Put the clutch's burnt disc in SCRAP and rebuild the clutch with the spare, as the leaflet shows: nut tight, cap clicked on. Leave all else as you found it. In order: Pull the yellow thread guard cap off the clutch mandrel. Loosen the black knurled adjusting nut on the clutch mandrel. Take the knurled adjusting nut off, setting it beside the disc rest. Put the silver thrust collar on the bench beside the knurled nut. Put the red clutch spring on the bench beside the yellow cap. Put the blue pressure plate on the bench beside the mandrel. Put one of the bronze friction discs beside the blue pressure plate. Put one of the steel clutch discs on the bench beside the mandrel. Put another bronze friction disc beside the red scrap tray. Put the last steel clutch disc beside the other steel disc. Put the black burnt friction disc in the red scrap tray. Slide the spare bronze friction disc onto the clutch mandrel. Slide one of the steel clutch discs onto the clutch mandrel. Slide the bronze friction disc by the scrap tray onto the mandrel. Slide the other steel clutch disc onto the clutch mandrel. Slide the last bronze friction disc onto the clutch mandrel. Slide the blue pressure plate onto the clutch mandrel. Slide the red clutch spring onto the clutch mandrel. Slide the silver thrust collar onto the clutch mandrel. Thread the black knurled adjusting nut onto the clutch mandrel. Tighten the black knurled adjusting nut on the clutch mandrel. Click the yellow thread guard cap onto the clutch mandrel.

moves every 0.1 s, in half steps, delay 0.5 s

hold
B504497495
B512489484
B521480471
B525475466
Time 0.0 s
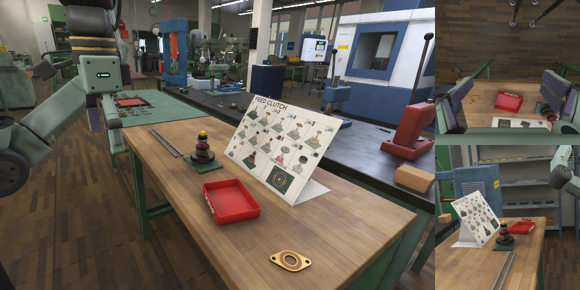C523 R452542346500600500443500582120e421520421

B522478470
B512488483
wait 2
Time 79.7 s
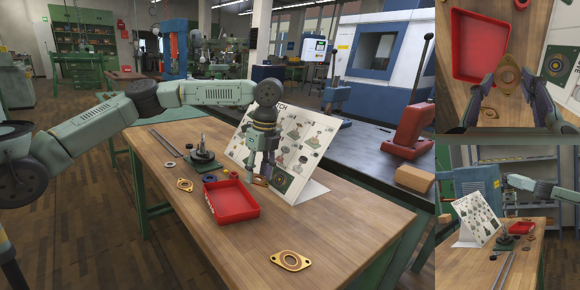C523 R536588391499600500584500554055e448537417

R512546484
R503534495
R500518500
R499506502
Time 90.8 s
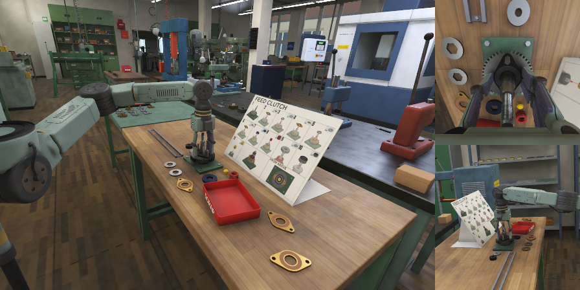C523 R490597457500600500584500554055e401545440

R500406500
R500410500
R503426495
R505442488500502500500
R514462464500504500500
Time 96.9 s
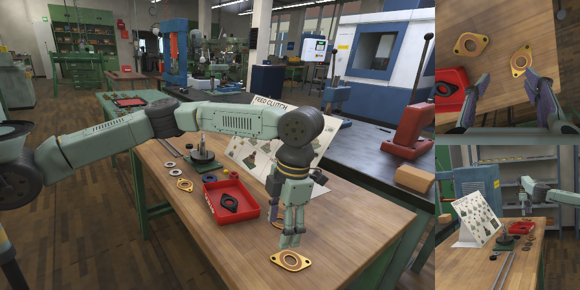C523 R540594348499600500521500402068e466546398

hold
R500500500
hold
R503510503
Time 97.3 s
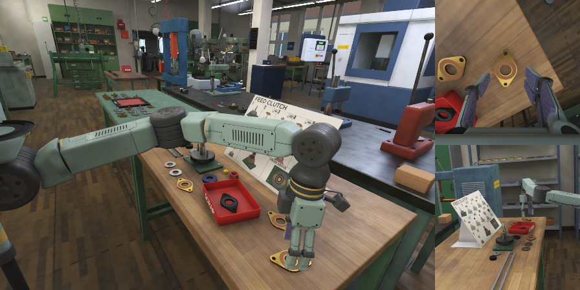C523 R545600339500600500491500400068e472550390

R506520506
R506530506
R503530503
R501526502
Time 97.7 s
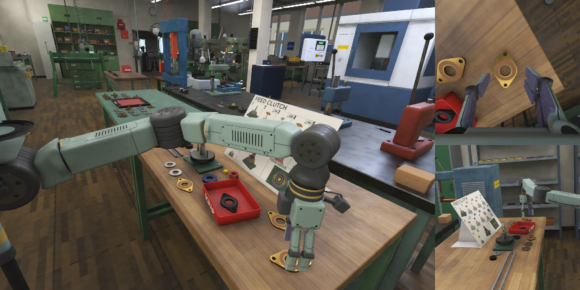C523 R545601339500600500491500400068e471550391

R500516500
R500508500
hold
hold
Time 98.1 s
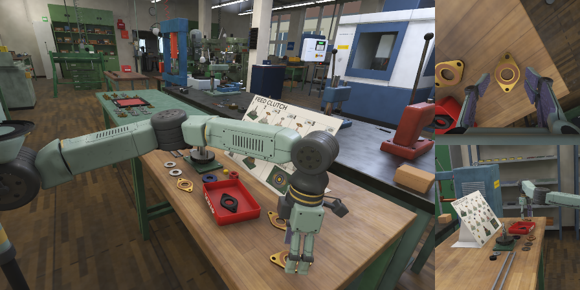C523 R546605340500600499491499400068e472552391

R500500500
R500500500500500500482
hold
hold
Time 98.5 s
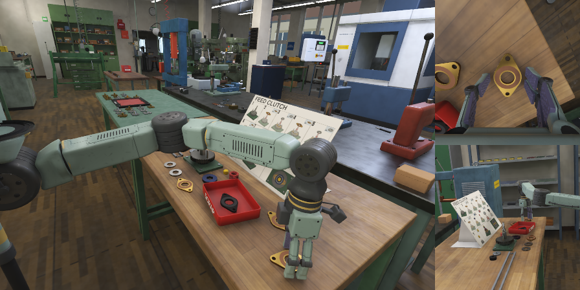C523 R546608340500600500491500400068e472554391

hold
hold
hold
R500498500500502500493
R500482500500502500504
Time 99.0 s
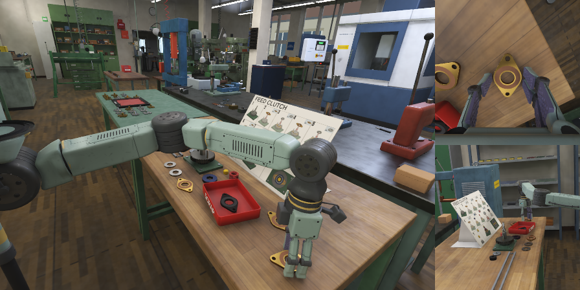C523 R546608340500600500491500400061e472554392

R497462505
R486444529502506499500
R475436556502510499500
R465438576500514500500e462478560
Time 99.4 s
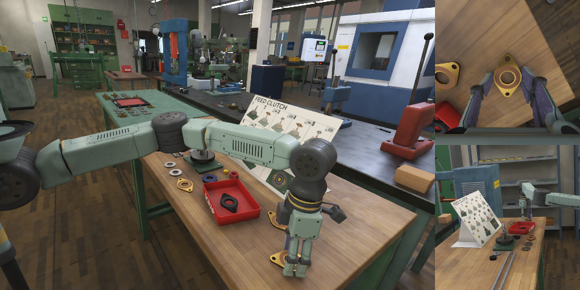C523 R546608340500600500491500400055e472554392

R459442586499518502500
R456450595501520502500
R454454596501520502500
R455458598501522502500
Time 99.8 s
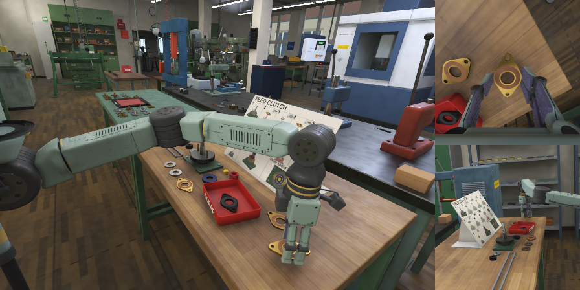C523 R545600344501600501487501401055e470551393

R455462598501524502500
R453462600501524502500
R453464600501524502500
R455466598500524500500e436482545
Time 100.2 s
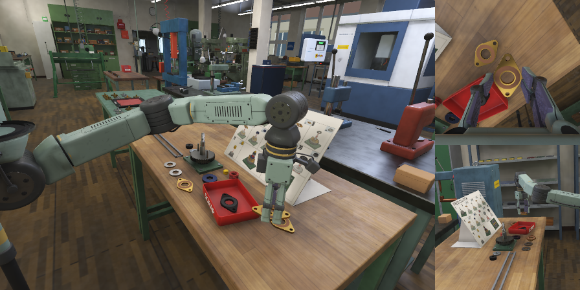C523 R536588362501600500475500403055e461546406

R453468600500526500500e431472540
R451468601500526500500e431476536
R453470598501524502500
R453474600501524502500
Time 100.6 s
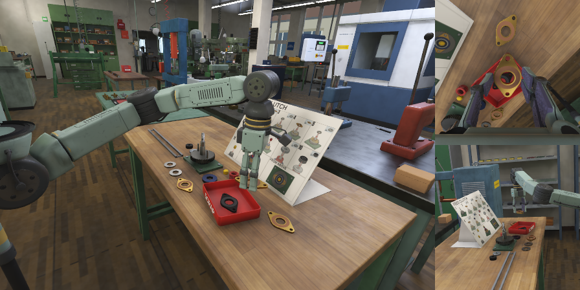C523 R526580383500600500459500409055e448543419

R454474602500524500500
R452476603500524500500
R452478603501524502500e442480516
R452482603502522501500e447476510
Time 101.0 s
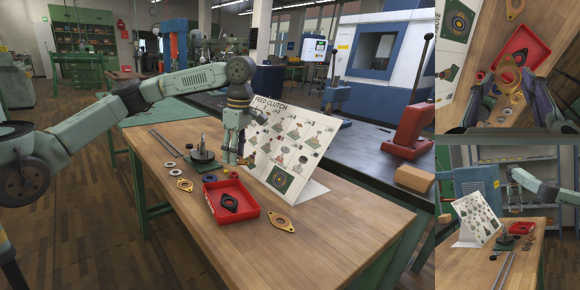C523 R516574403501600500442500418055e434539427

R453484600502520499500e454492512
R455490598500518500500e462504512
R457496597500516500500
R463506578502514501500
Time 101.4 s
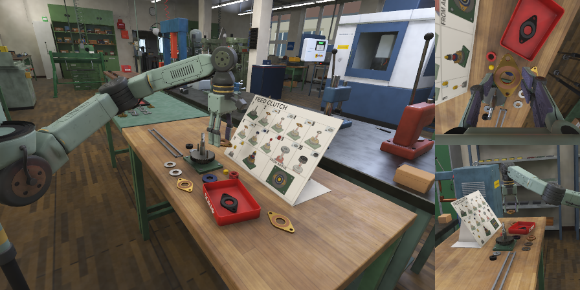C523 R505569424500600499429500430055e422539433

R469514562502510501500
R482518537500506500500
R491518519500504500500
R497512505
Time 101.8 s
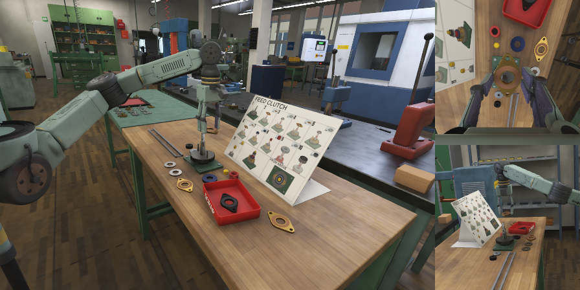C523 R495566445500600499420500441055e412536435

R500504500
hold
hold
hold
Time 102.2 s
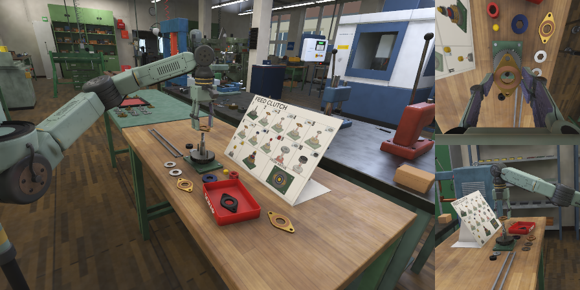C523 R490569457500600499416500446055e407539437

hold
R500518500
R500538500500498500500e487506504
R500554500e485502505
R500558500e485510507
R500560500
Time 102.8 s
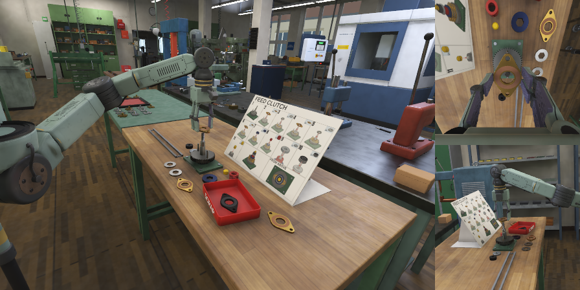C523 R490570457500600500415500447055e407539438

R500562500
R498562501
R498558501
R500546500
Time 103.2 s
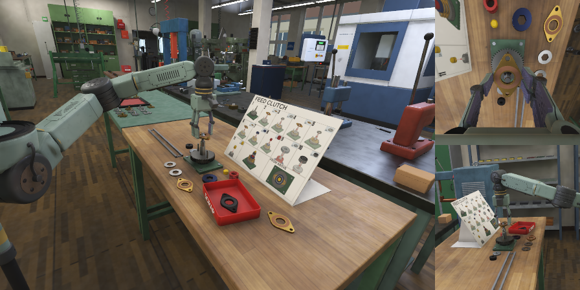C523 R490578457500600500416500446055e405540438

R500530500
R500514500
hold
hold
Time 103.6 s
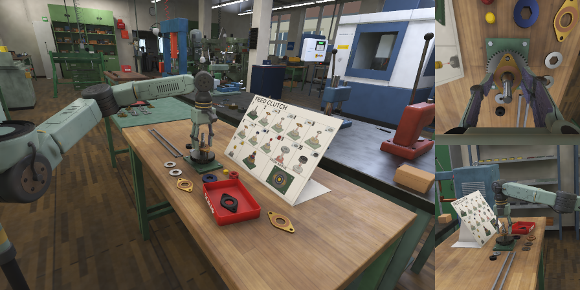C523 R490591457500600500416500446055e403546440

R500500500500500500513
hold
hold
hold
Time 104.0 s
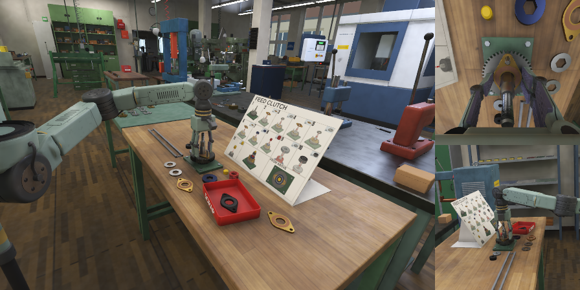C523 R490597457500600500416500446055e402549441

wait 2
R500498500
R500480500
R500458500
R499426498
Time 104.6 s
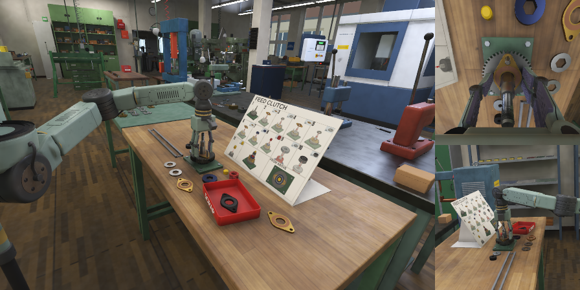C523 R490597457500600500416500446061e402549441

R494406494
R480398483
R463412469
R441450451
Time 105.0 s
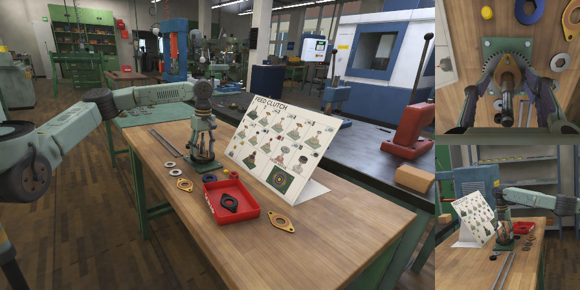C523 R490596457500600500416500446068e402549441

R427496441
R425540439500502500500
R432570443
R446588454
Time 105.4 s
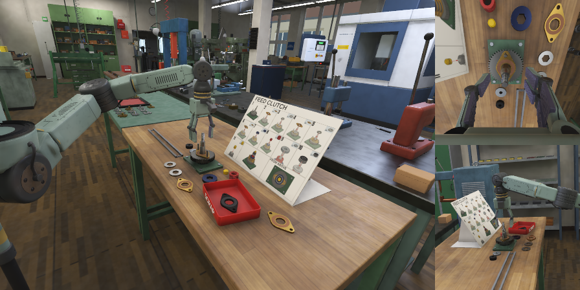C523 R488578455500600500416500446068e402540439

R458594465
R471588475
R483574486
R494550494
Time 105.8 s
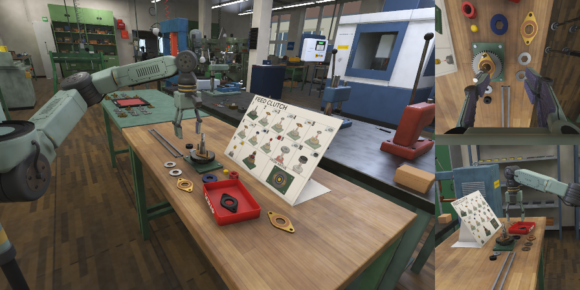C523 R475575444501600501416501446068e387538439

R497532497
R499516498
hold
hold
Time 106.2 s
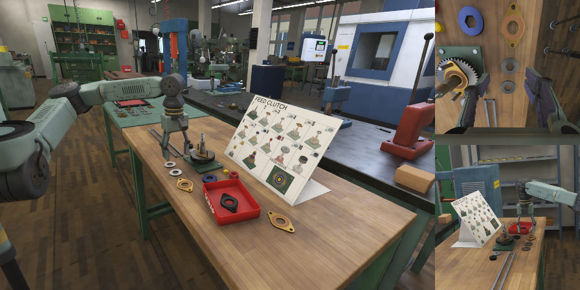C523 R466593436500600501415501447068e376546440

hold
R501516502500500500492
R501534502
R501538502
